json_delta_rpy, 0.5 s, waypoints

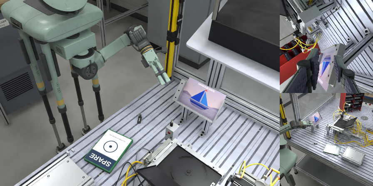R 721 85 225, 85 -21 -49, -29 59 -75, 26. Camera 1242 -644 938, -51 55 -66, 73 68 1

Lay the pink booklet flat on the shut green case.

{"arm": {"position": {"x": 24.0, "y": 86.5, "z": 48.0}, "rotation": {"roll": 20.8, "pitch": -11.1, "yaw": -12.8}}}
